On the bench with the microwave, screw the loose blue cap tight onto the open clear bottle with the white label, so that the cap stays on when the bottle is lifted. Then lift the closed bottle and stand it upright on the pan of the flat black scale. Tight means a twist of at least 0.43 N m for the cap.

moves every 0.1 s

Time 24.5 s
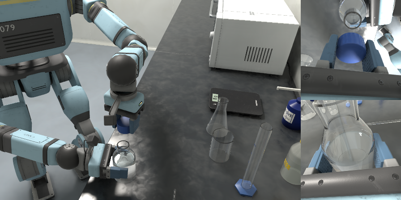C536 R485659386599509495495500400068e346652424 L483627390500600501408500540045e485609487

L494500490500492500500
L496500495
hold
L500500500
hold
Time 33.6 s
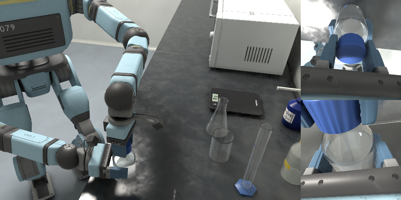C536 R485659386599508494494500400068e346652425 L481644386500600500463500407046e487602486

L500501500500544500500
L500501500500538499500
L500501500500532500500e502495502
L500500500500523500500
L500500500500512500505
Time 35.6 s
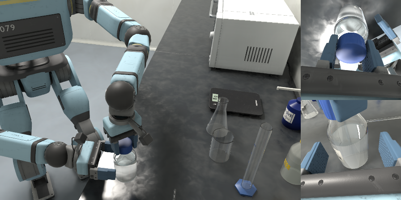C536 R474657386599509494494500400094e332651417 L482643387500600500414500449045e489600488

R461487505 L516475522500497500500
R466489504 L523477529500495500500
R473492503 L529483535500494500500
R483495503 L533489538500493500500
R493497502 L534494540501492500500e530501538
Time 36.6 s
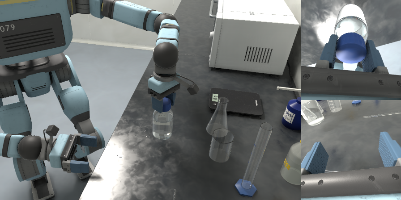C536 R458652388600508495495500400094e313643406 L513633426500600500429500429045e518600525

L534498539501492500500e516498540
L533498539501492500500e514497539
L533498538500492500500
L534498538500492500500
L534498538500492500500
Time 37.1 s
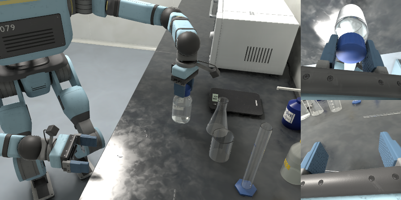C536 R458652388600509495495500400094e313643406 L532633447500600500441500419045e525599546

L534499538500492500500
L536498536500492500500
L538498533500493499500
L540498531501493499500e503492522
L542498528501492500500
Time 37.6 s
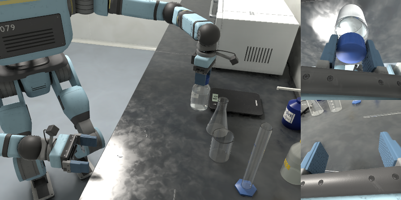C536 R458652388600509495495500400094e313643406 L553633467500600500454500411045e527597563

L544497524500492500500
L546497521500492500500
L548498518500492500500
L548499516500492499500
L548500515500492499500
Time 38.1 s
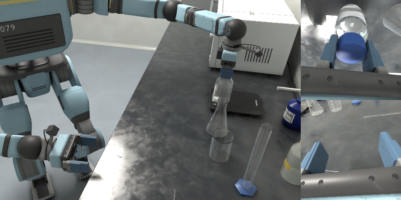C536 R458652388599509495495500400094e313642406 L579633478499600500468500405045e528596564

L544502513500493499500
L538506511500496499500
L529508509500498499500e499497485
L519508506e499498489
L510505502e499499492
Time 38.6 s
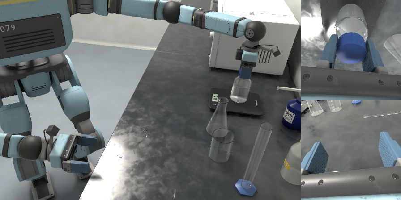C536 R458652388599509495495500400094e313642406 L598637485500600500475500403045e527595556

L503502500
hold
hold
hold
hold
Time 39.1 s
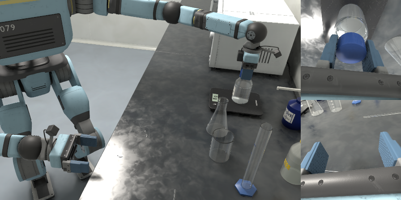C536 R458652388600509495495500400094e313643406 L599638485500600500475500403045e527595555

hold
L499497500
hold
L499497500
hold
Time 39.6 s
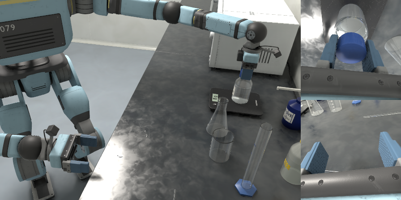C536 R458652388600509495495500400094e313643406 L598638485500600500475500403045e527595555

hold
hold
L499499500
L499501500
L500503500
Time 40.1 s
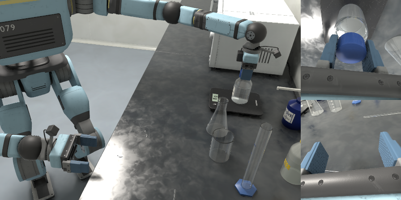C536 R458652388600509495495500400094e313643406 L598639485500600500475500403045e527596555

L500504500
L500503500
L499504500
L500506499
L500499500
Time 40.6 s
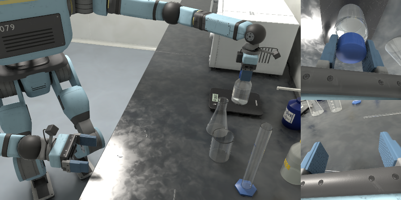C536 R457652388600508495495500400094e313643406 L598640485501600500475500403045e527596555

hold
hold
hold
hold
hold
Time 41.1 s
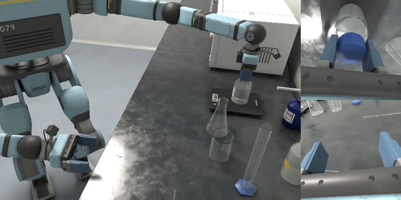C536 R458652388600508495495500400094e313643406 L598640485500600500475500403045e527596555

L500501499500500500523
hold
hold
L500500500
L500496501
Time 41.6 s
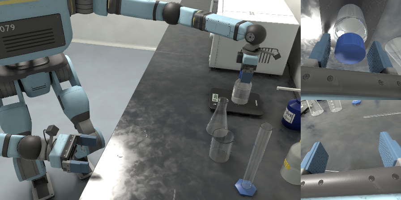C536 R458652388600508495495500400094e313643406 L598640484500600500475500403068e527596555

L500488501
L500478500
L500469500
L500463500
L500461500
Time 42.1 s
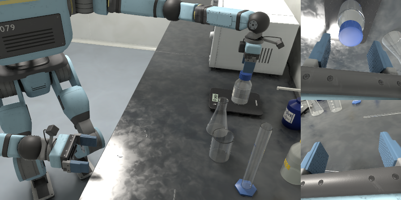C536 R458652388600508495495500400094e313643406 L598626485500600500475500403068e527591554

L499464500
L499472499
L500482499
L501492500
hold
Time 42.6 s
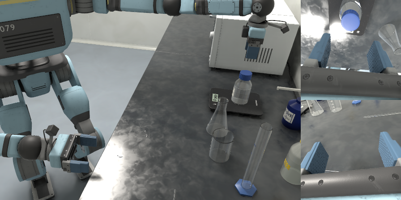C536 R458652388600508495495500400094e313643406 L598613484500600500475500403068e527586553

L500501500
hold
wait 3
L501501500
hold
hold
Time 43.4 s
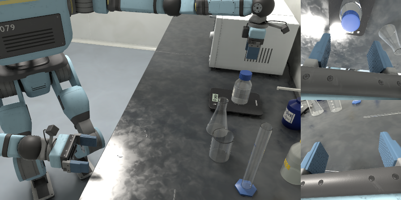C536 R458652388600508495495500400094e313643406 L598614484500600500475500403068e527586552

hold
hold
hold
hold
hold
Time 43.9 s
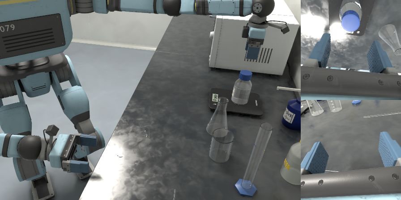C536 R458652388600508495495500400094e313643406 L598614484500600500475500403068e527586552

hold
hold
hold
hold
hold
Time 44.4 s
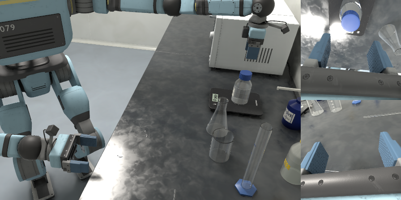C536 R458652388600508495495500400094e313643406 L598614484500600500475500403068e527586552

done
